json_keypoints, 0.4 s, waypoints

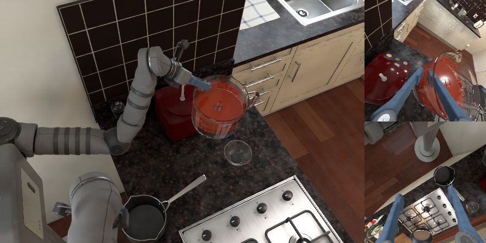R 337 -214 426, 0 0 -100, 28 96 0, 124. L 736 230 348, 74 -2 -68, 28 -90 33, 11. Camera 404 -459 1248, 19 52 -83, 95 -31 3
{"right": {"points": [337.1, -214.1, 546.0, 317.5, -283.1, 425.9, 357.4, -144.8, 426.2]}, "left": {"points": [647.7, 231.9, 428.8, 740.5, 215.5, 352.8, 731.6, 243.7, 342.3]}}

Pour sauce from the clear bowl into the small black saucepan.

{"right": {"points": [336.3, -214.4, 546.2, 316.7, -283.4, 426.0, 356.6, -145.0, 426.3]}, "left": {"points": [636.6, 191.1, 397.7, 719.9, 153.0, 319.5, 720.6, 172.0, 313.5]}}
